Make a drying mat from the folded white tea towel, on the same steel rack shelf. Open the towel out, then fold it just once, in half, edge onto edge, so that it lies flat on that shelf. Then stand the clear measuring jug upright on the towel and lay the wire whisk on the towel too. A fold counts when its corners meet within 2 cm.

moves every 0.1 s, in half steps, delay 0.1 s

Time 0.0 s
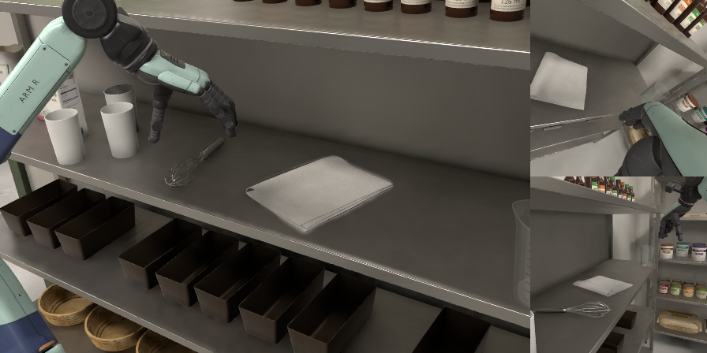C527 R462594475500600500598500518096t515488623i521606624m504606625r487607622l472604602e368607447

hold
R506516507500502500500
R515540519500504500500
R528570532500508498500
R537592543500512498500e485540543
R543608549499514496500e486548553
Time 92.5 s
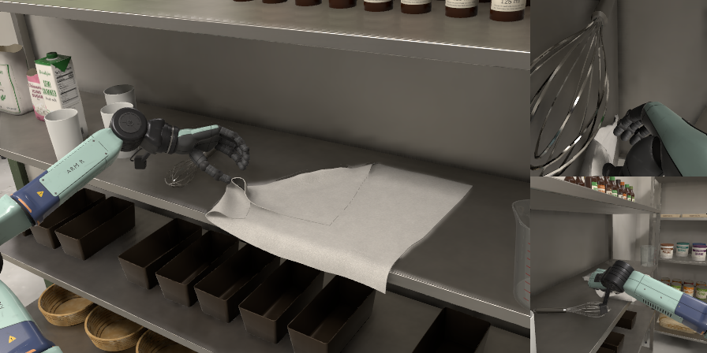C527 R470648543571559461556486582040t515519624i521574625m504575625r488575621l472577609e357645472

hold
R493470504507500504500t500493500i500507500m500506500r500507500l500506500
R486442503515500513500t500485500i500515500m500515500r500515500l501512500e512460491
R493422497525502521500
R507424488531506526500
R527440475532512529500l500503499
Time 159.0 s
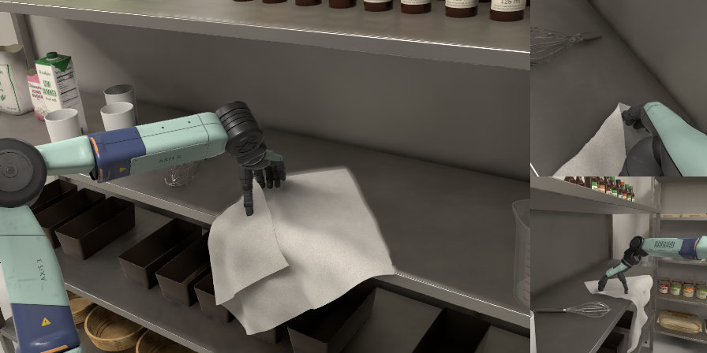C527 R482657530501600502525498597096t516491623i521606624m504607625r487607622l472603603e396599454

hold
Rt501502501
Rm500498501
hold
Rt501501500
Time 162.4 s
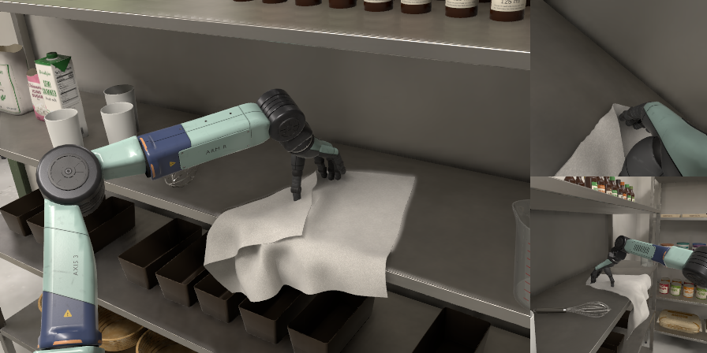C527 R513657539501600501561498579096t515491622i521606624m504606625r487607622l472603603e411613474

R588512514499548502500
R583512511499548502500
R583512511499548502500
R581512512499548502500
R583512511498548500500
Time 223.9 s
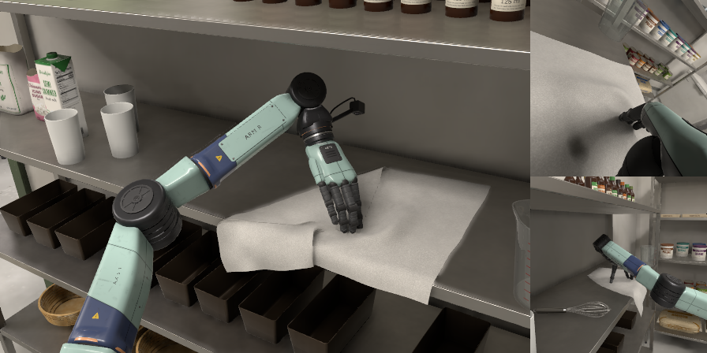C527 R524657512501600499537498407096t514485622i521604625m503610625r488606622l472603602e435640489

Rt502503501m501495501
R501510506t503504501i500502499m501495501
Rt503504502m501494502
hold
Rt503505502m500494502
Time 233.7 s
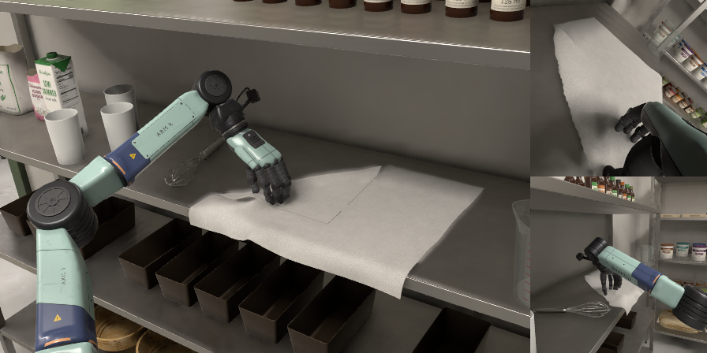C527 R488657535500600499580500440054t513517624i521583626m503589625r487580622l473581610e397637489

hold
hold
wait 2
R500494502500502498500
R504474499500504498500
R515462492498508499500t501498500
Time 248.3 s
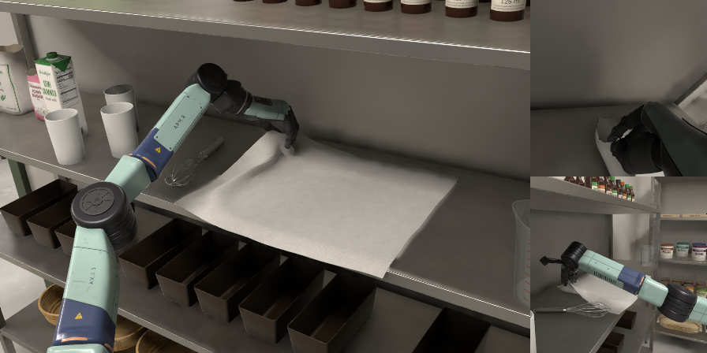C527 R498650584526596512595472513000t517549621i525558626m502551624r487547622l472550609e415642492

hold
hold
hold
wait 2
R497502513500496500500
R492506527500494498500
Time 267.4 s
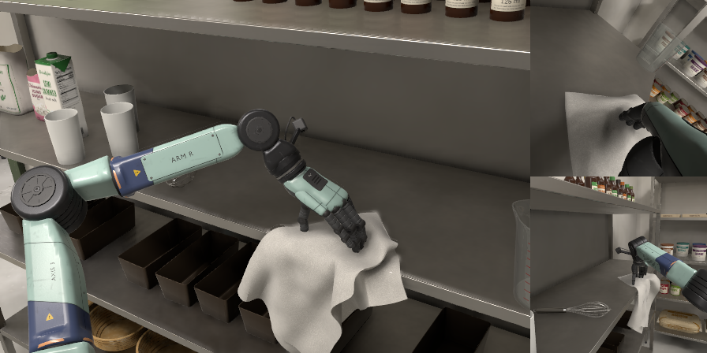C527 R517657492506600506589497454096t516492623i521606624m503607625r487607622l472605602e396626482

R504512507503448503500
R507510511503448503500t498500500
R507510513503448503500
R507510513503448503500m502496502
R509510519503450503500m502496502
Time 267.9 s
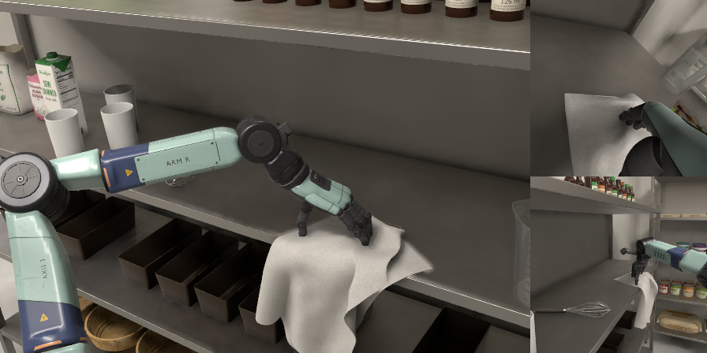C527 R518657493504600508599497486096t515491622i521606624m504607625r487607622l472605602e394614472

R517510529503456503500
R528510547503464503500
R539508567m502496501
R549506583501488504500
R553506592501494504500t501501501
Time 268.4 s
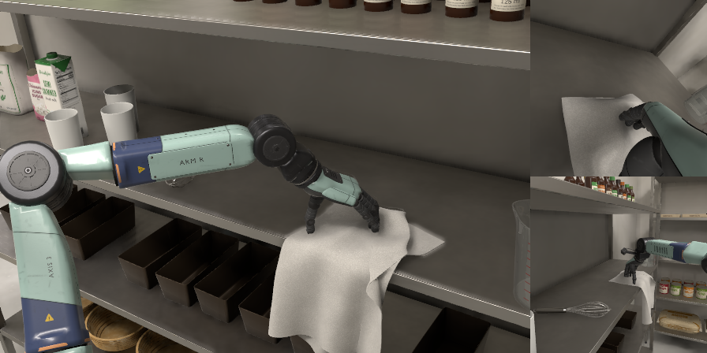C527 R523657500502600509599497510096t514491622i521606624m504605626r487607622l472605602e401606465

R558504597t501498501m501499501
R558504597t501497501m501501501
R561504599t500497500
R560504597m501502500
R561504599500498502500m501504499
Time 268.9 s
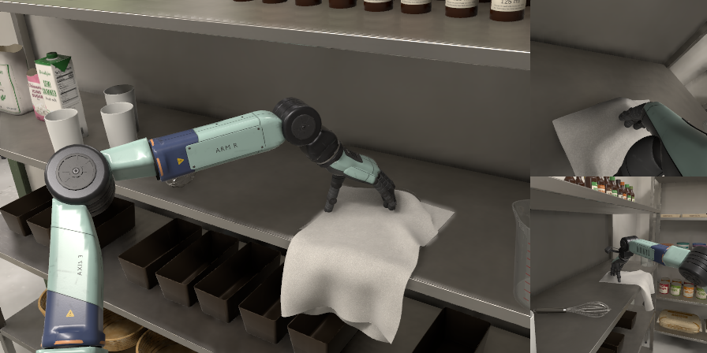C527 R534656518501600509599498512096t515488623i521606624m505603627r487607622l472605602e415613474

R560504597m500503499
R559504599m500504499
R560502597502498501500
R557502593
R553504586
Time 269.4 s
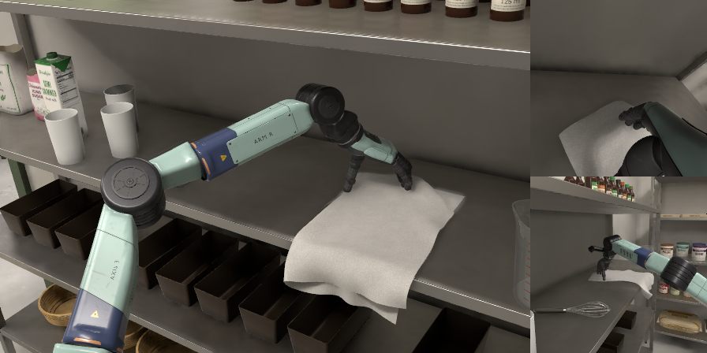C527 R545656537501600509599498513096t515488623i521606624m504606625r487607622l472605602e433625481

R544504572
R530504548m500502500
hold
hold
R501502504500498502500
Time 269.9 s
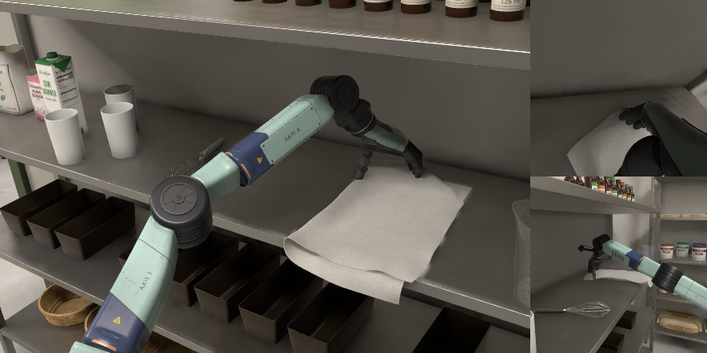C527 R552656548501600509599498513096t515488623i521606624m504608625r487607622l472605602e452634480

Rm500499500
hold
Rm500498500
hold
hold
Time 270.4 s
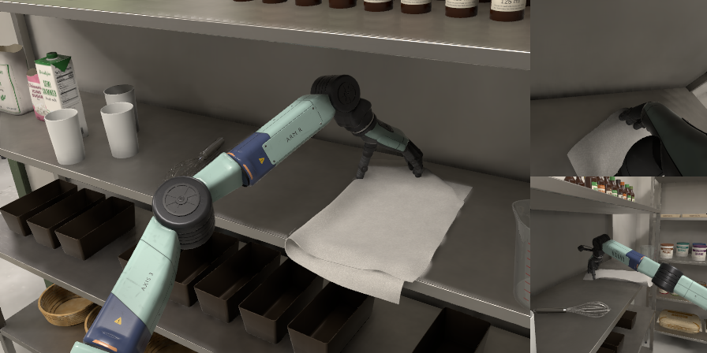C527 R552656548500600509599498514096t515488623i521606624m504608625r487607622l472605602e453635480

Rm501498501
Rm501497501
hold
hold
Rm500497501
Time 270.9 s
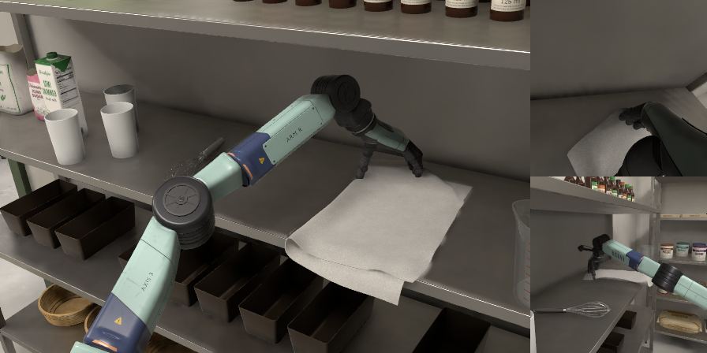C527 R552656548500600509599498514096t515488623i521606624m504607625r487607622l472605602e453635480

R498498499502500500500
R494474493505498495500
R489450486505492488500
R479436470503482487500
R469438456499472488500m500501500
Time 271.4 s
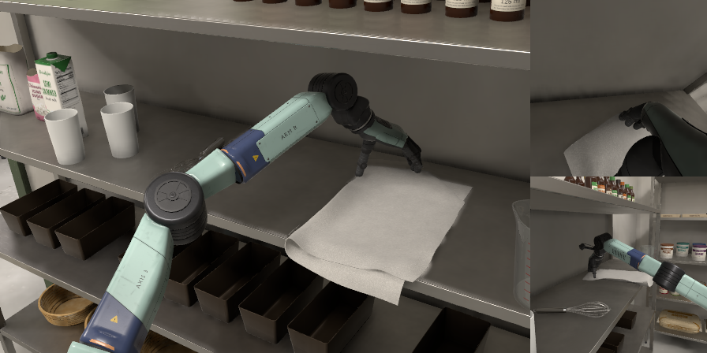C527 R551652547504599511599495516096t515488623i521606624m504605626r487607622l472605602e450633480

R460448444494462493500
R454456437490456494500m500502499
R450466436489452496500
R450476436489450496500
R449488440491450498500
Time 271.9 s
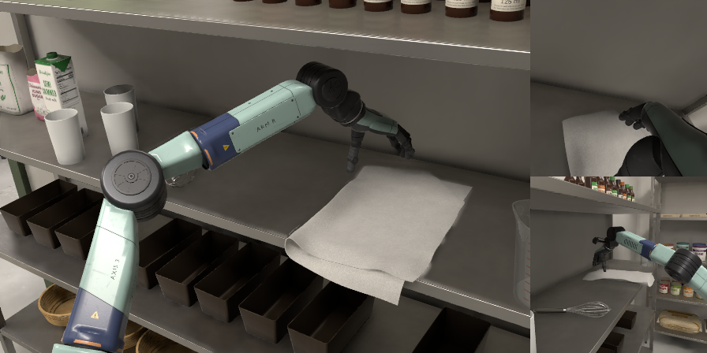C527 R543643536506599509591491541096t515488623i521606624m504606625r487607622l472605602e436618476

R450496444492450500500
R451502448494450501500
R454504453494454501500
R461504458494460501500
R468504469496468501500
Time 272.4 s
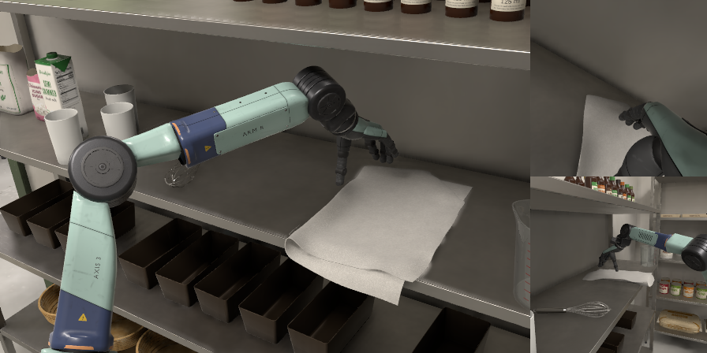C527 R534642526504600506572493569096t515488623i521606624m504607625r487607622l472605602e428605464

R481502480
R489502490498490500500
hold
R500500498
hold
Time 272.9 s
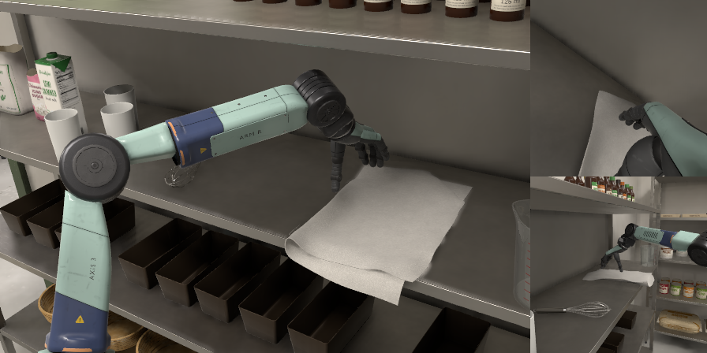C527 R531643522503600504564495577096t515488623i521606624m504607625r487607622l472605602e427601459

hold
R494514483498492500500
R486528466497484503500
R481538455497478503500e499474461
R479538456497478503500
R482536467497484503500
R485532481497488503500
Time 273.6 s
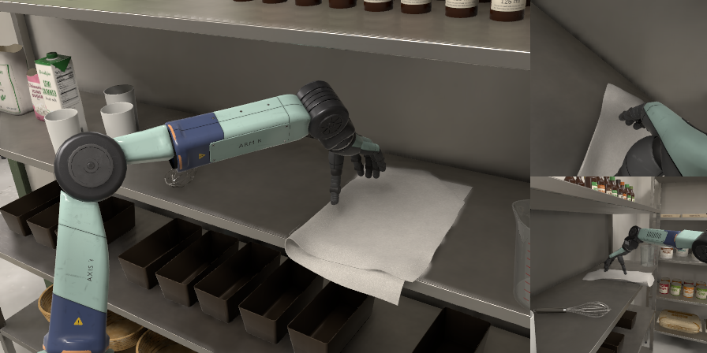C527 R528647517502600503557497582096t515488623i521606624m504607625r487607622l472605602e426598454

R486532495
R488528501
R489528505
R491524506
R493518506
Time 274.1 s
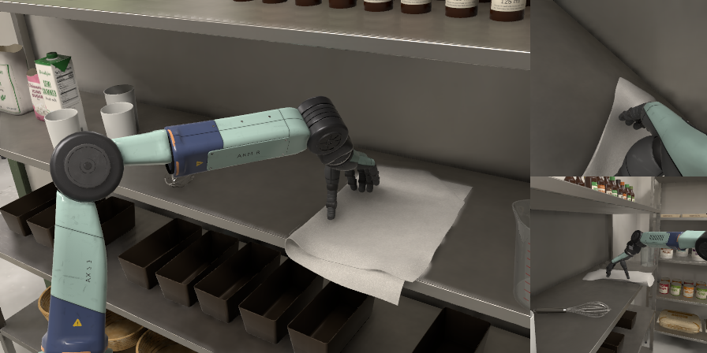C527 R526653515500600501552499585096t515488623i521606624m504607625r487607622l472605602e426597453

hold
hold
hold
hold
R500504500
R500510500500502498500
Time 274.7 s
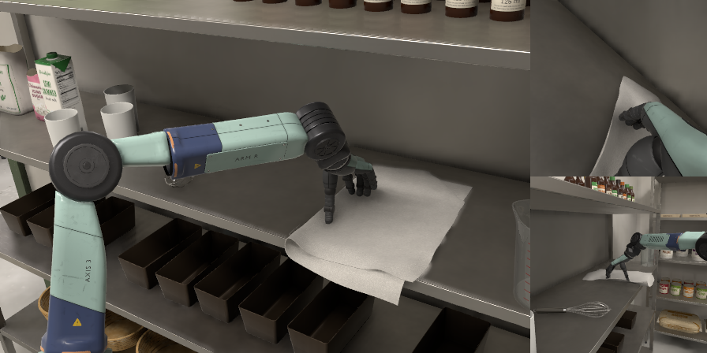C527 R525655515500600501552499585096t515488623i521606624m504607625r487607622l472605602e425597453

R500516500
R500518500
R500518500
R500518498
hold
Rt501500500m499500501
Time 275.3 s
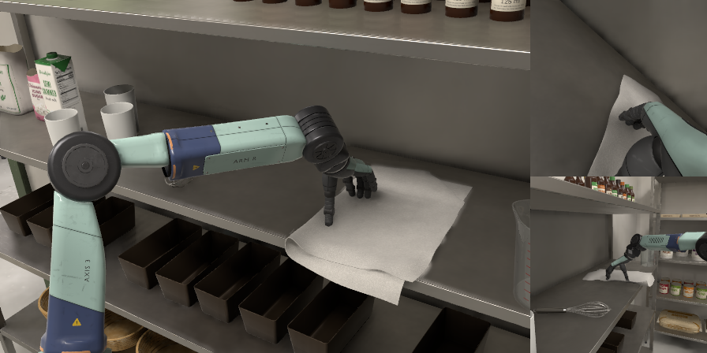C527 R525657516502600501553498585096t515487623i521606624m504607624r487607622l472605602e424597454

hold
Rt501501500
R500516500500500502500
Rm499499501
Rt501502501
hold
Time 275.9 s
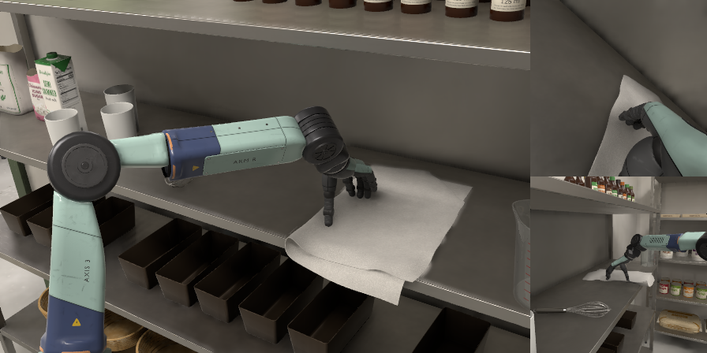C527 R525657516502600502553497585096t515486622i521606624m504607625r487607622l472605602e424597453

hold
Rt502503501m500499501
R504516499499510502500
R507514503499522502500t502503501
R510512506499534502500m499499502
R513512509499544502500t502504501m499498502
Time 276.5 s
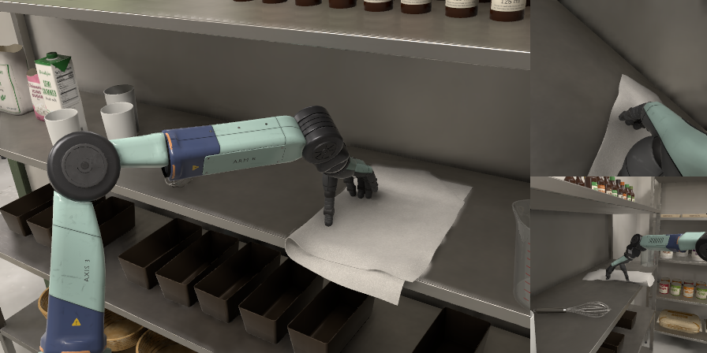C527 R525657516501600502556498583096t514486622i521606624m505607625r487607622l472605602e424597454

R514512509499550502500
R514514509499552502500t502504501m498497501
R514514505497552503500
R510512500497552503500t502504501m498496501
R506512492497554503500t503504501
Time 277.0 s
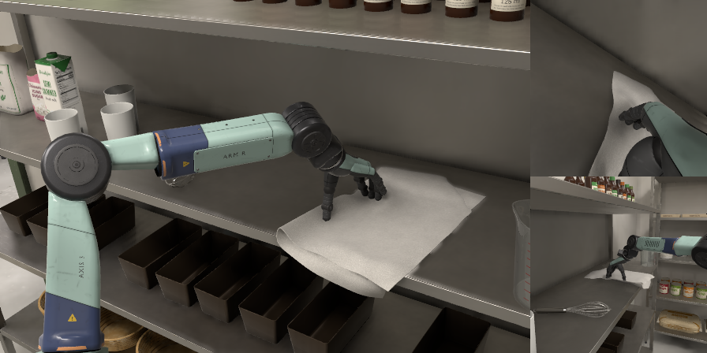C527 R528657517502600502578498562096t515488623i521606624m505608626r487607622l472605602e419602462

R501514487499554502500m498496501
R500514484499554502500t503503501
R498512482499554502500t502502500
R498512482499554502500m498495500
R497512480499554502500t503501500
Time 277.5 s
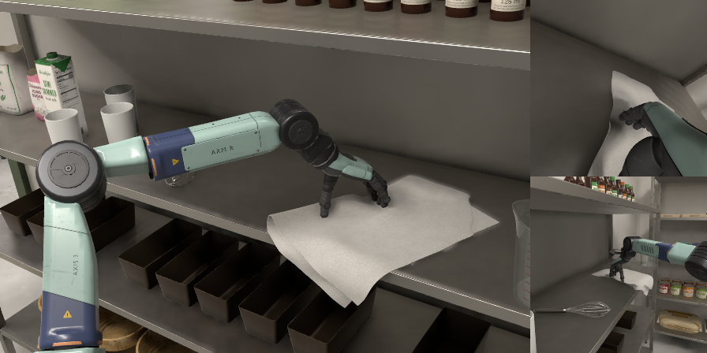C527 R529657515502600501595498532096t515491623i521606624m504608625r487607622l472605602e412610471

R497512480499554502500
R499512480499554502500
R500512482499554502500m499497501
R500512482499552502500
R499512480499552502500m499498501
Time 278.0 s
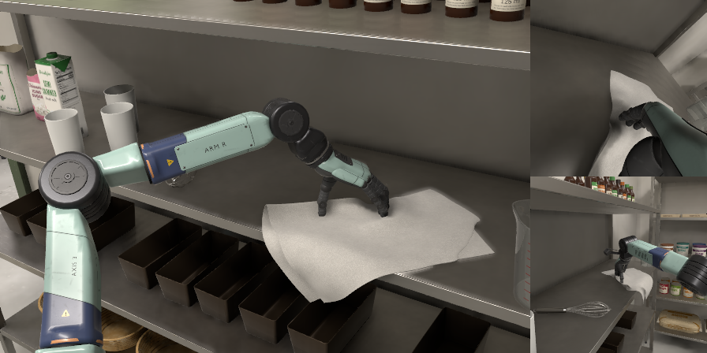C527 R528657512502600500600498498096t516491623i521606624m503605625r487607622l472605602e410620479

R497512478499554502500m499498502
R485512464499554502500
R471512449499554502500m499498501
R457512432499552502500t501501500m499498501
R449512426500552502500
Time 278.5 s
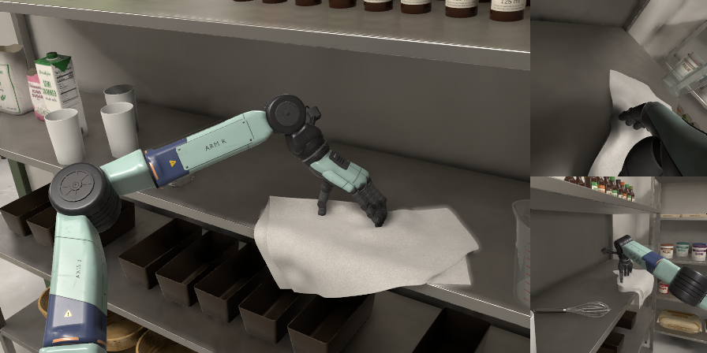C527 R527657506502600499593498464096t518491623i521606624m504606625r487607622l472605602e410628485

R450510430501546504500t498501500
R457510438501538504500t497501500
R469510458499524504500
R482512476499514502500t497501500
Rm499496501
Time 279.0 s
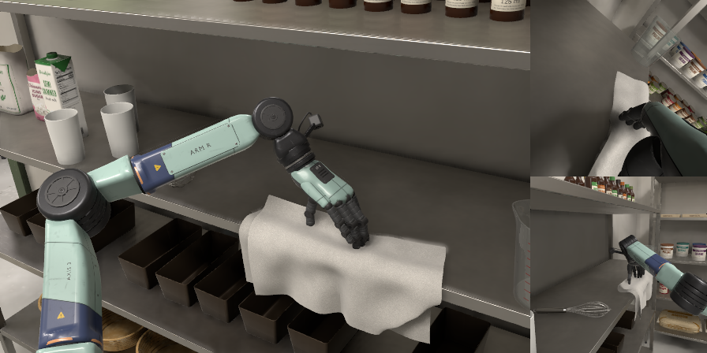C527 R519657494501600499580498440096t517491623i521606624m504607625r487607622l472605602e404631486

Rt497501500
hold
hold
hold
hold
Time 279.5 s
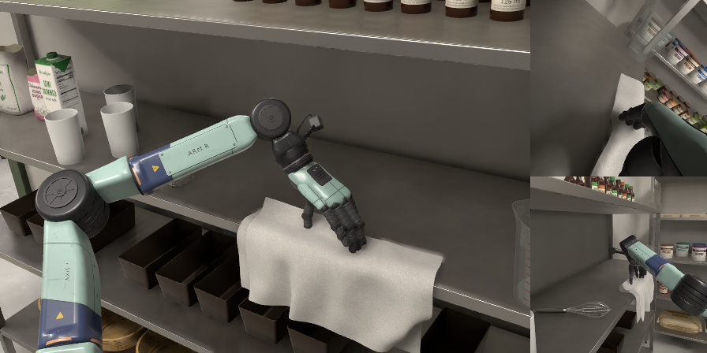C527 R518657493501600499578498438096t515491623i521606624m504607625r487607622l472605602e404631486

hold
hold
hold
Rm499496501
hold
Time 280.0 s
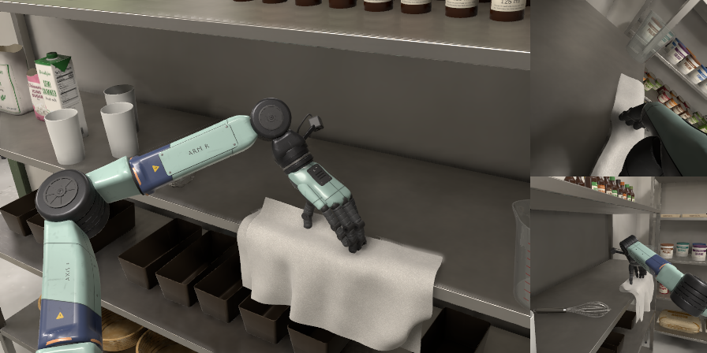C527 R518657493501600498578498437096t515491622i521606624m504607625r487607622l472605602e404631486

hold
hold
Rm500496502
hold
hold
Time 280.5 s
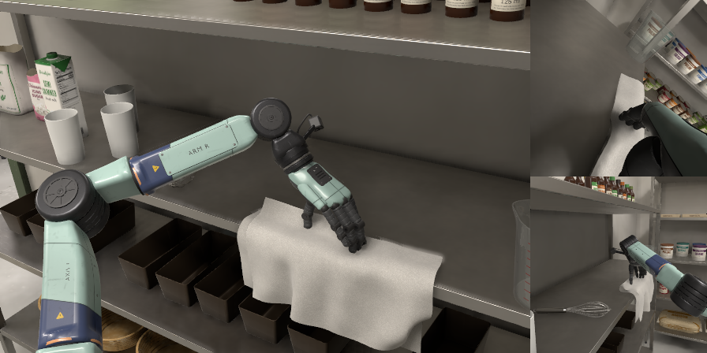C527 R518657493501600498578498437096t515491622i521606624m504607625r487607622l472605602e404631486

hold
Rt500501501m499496501
hold
hold
hold
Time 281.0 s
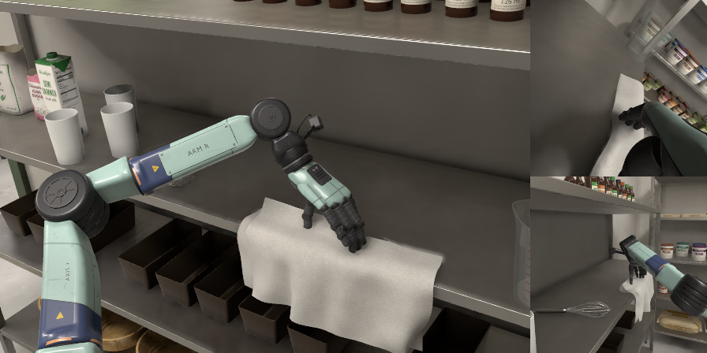C527 R518657493501600498578498437096t515491623i521606624m504606626r487607622l472605602e404631486

Rt500501500m499496500
hold
hold
hold
Rt501501500
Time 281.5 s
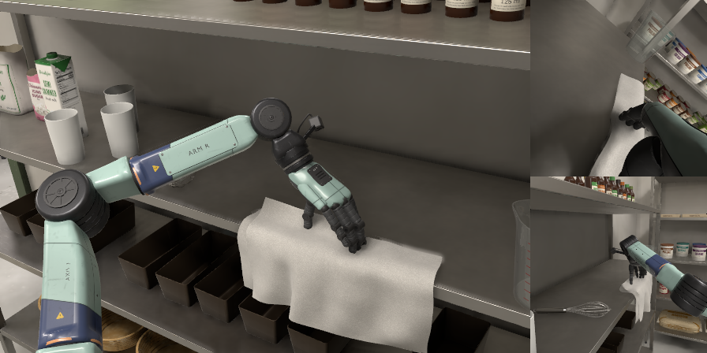C527 R518657492501600499578498437096t515491623i521606624m504606625r487607622l472605602e404631486

hold
Rm500497501
hold
Rt501501501
Rt501502501m500497502
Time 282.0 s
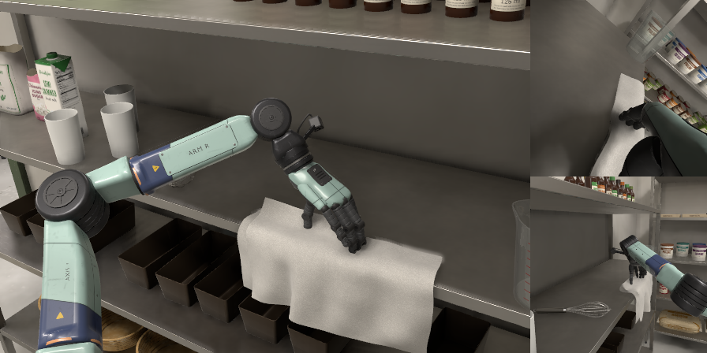C527 R518657492501600499578498438096t515491623i521606624m504606625r487607622l472605602e404631486

hold
Rt501501500
R498512500
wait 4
Rm499497500
hold
hold
hold
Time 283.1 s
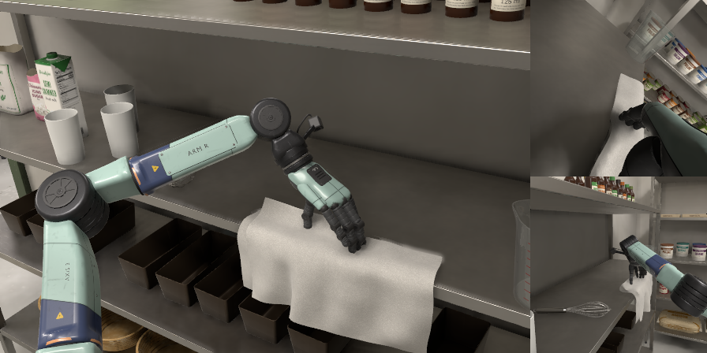C527 R518657492501600498578498437096t516491623i521606624m504606625r487607622l472605602e404631486

hold
hold
hold
hold
Rm499498501
hold
hold
hold
Rm500497502
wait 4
Rm499498501
hold
hold
Rm499498500
hold
hold
hold
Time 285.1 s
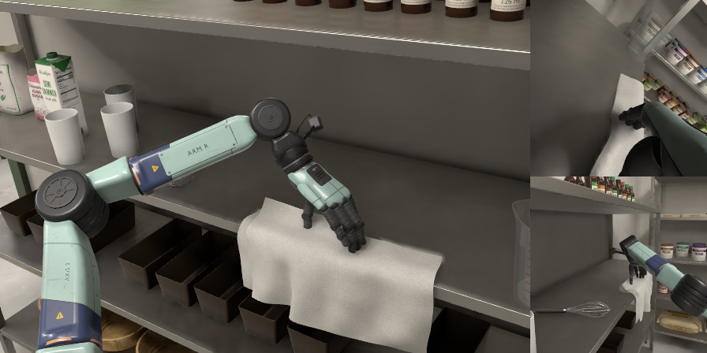C527 R518657492501600498578498438096t516491623i521606624m504606625r487607622l472605602e404631486

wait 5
Rt500501500
hold
hold
hold
R504510509
R520510530
R533512552500498502500
R543512568m501497501
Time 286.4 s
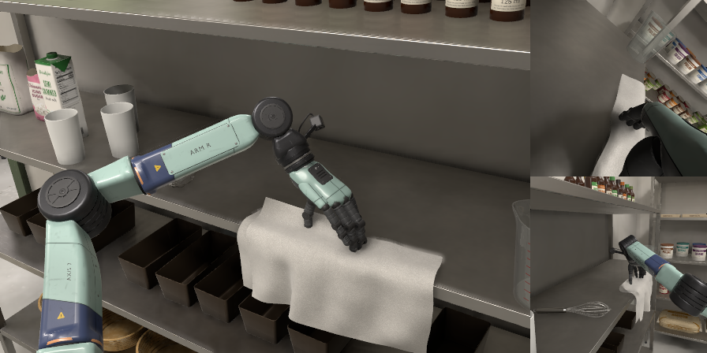C527 R519657494501600498578498437096t513492622i521606624m502607625r487607622l472605602e405631487

R546512573t503500501
R549512577502496501500t504500501m503497502
R549512577
R550512579t506502501m504496502
R549514577502496501500
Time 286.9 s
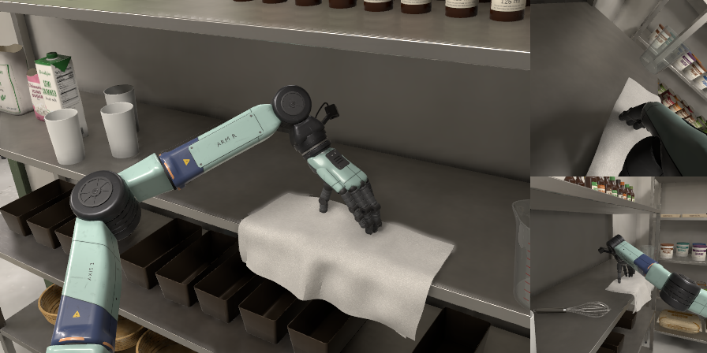C527 R528657508501600498579498439096t514490623i521606624m502608625r487607622l472605602e417634489

R550514579
R549512577m503494501
R550512579504496501500
R547512575
R543514570t503501500
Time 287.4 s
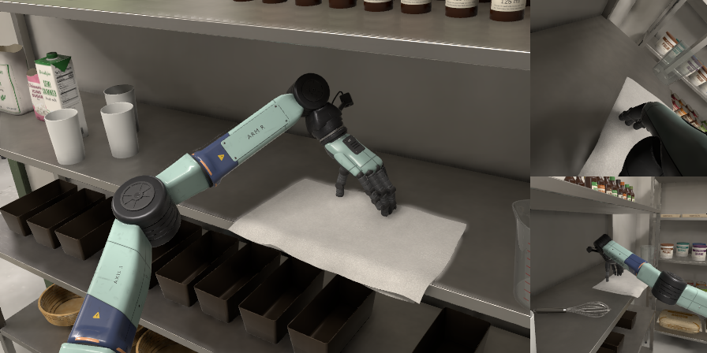C527 R537657522501600498580498440096t516491623i521606624m505606626r487607622l472605602e435638488

R536514557503498503500
R523514538503498503500t502501500
hold
Rt501501500
Rm501497501
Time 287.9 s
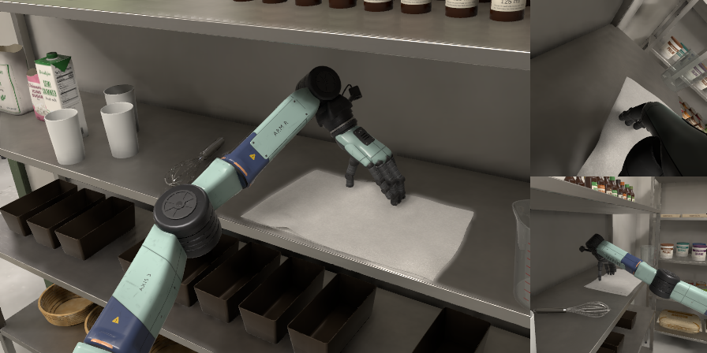C527 R542657530501600498581498441096t517491623i521606624m505606625r487607622l472605602e454641483

Rt500501501
Rt500502501
Rm501497501
Rt500501500
Rm500497501
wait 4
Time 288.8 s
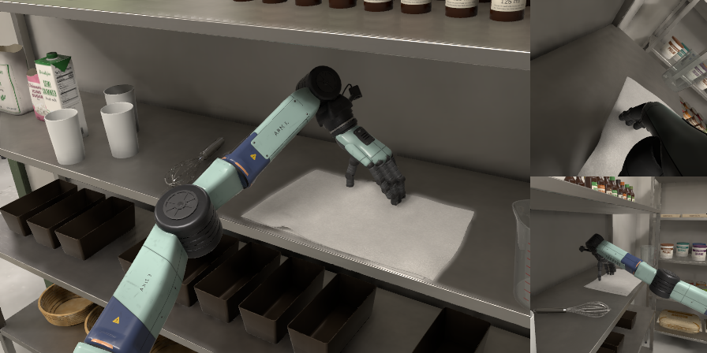C527 R542657531501600499581498441096t516492623i521606624m504607625r487607622l472605602e454641483

Rt500501500
Rt499501500
hold
Rt499500500
hold
hold
Rm501497501
hold
hold
Rt499501500
hold
Rm502497502
hold
Rm502496502
hold
hold
hold
hold
Rm501496501
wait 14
R497490497504494501500t498501500
R488468493506492501500
R465454484508488498500
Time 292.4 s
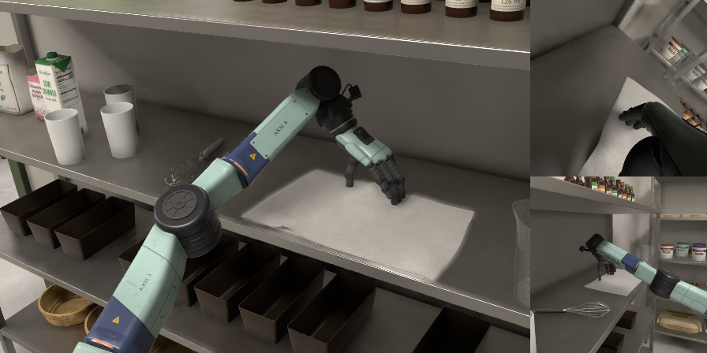C527 R542657531501600499581499442096t515492622i521606624m504605626r487607622l472605602e454640483

R438448474506490499500t500497501m500501500
R410458466501490498500t501496501m499503499
R390470460498492499500
R377476457496492499500t501499500m499502499
R370480457494492501500
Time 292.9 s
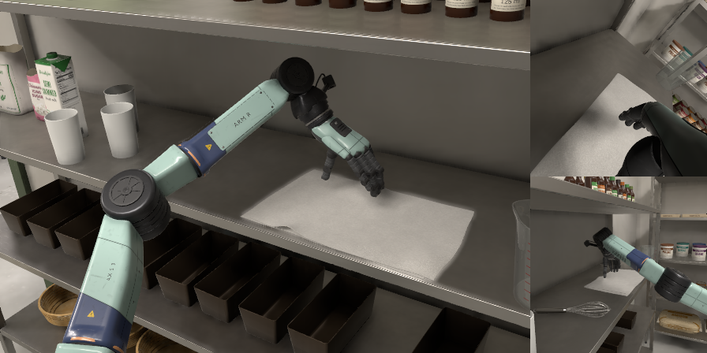C527 R528648526502600502585499447096t515488623i521606624m504606626r487607622l472605602e431633487

R369482459
R368486466496496501500
R370494473
R376500482
R392502489
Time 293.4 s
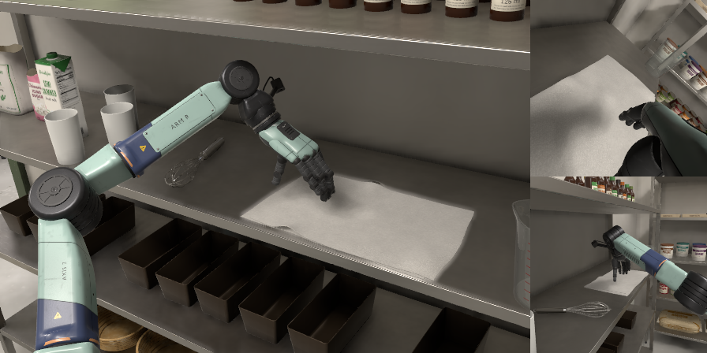C527 R503646519502600500587499450096t515488623i521606624m504606625r487607622l472605602e402629485

R414502494498500500500
R445502495
R471502499
hold
hold
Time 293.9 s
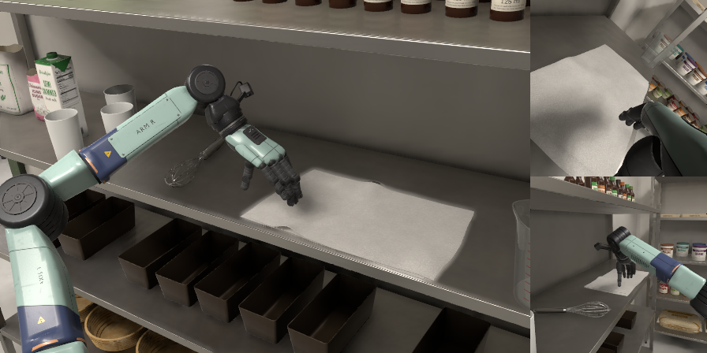C527 R490646517502600500587498451096t515488623i521606624m504606625r487607622l472605602e387629481

hold
R500500500
R501502498500498500500
R504516489500496500500
R508530480498492500500
R509540475498492500500
R509540477498492499500
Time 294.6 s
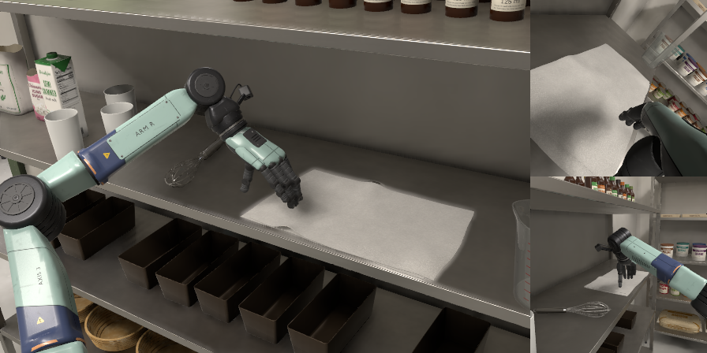C527 R490648516502600499588498452096t515488623i521606624m504606625r487607622l472605602e386629481

R506536484
R502532491
hold
R500512500
hold
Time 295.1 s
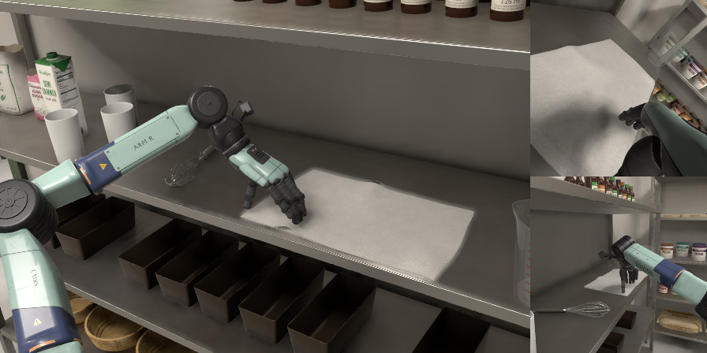C527 R491655513502600498589497455096t515488623i521606624m504606625r487607622l472605602e382631480

hold
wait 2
R500504500
R500508500
R500512500
R500512500
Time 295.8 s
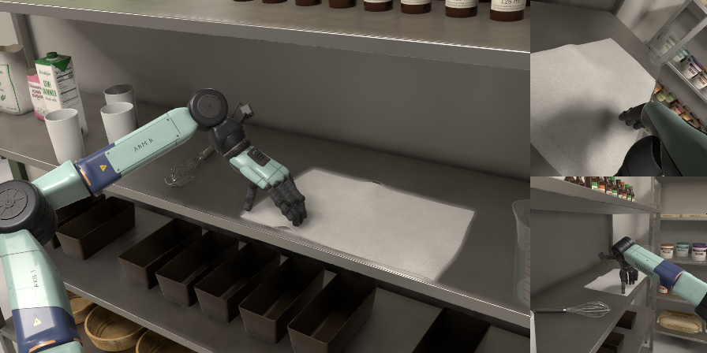C527 R491656513502600498589497455096t515488623i521606624m504606625r487607622l472605602e382631481

R500510500
R500508500
R500508500
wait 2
R498506500t500505501i500495501m500494500r500495500l500496502
R496504501
R493504504i500495501m500494501
